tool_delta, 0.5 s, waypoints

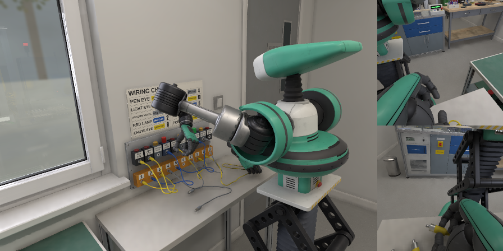R 371 639 1235, 50 85 17, 31 1 -95, 2, tips 17 33 107, 18 58 108, 7 44 67, -10 40 60, -21 40 54. L -56 387 929, -45 84 -29, -65 -9 75, 13, tips 18 -27 106, 17 -67 107, 7 -43 74, -10 -40 66, -21 -39 59. Base. Camera 666, -1 27 96, 100 5 0

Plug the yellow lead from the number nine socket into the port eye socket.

R511486466517499477498t500504498i500496498m500501497r500502497l500501498 L500500500500500500499t500500500i500500501m500499499r500500500l499499499
